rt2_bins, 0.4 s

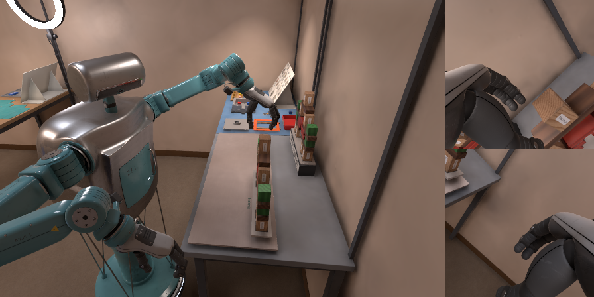R 454 -371 203, 1 0 -100, 98 21 1, 53, tips 15 13 124, 21 81 125, 4 81 125. L 595 141 341, 1 0 -100, -99 -11 -1, 54, tips 15 -12 124, 21 -81 125, 4 -81 125. Base. Camera 698 -674 729, -25 82 -51, 96 28 -3

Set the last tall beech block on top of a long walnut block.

0 128 128 128 128 128 128 115 128 128 128 128 128 128 128 128 128 81 204 127 128 128 100 111 128 128 128 128 128 128 128 128 128 128 128 128
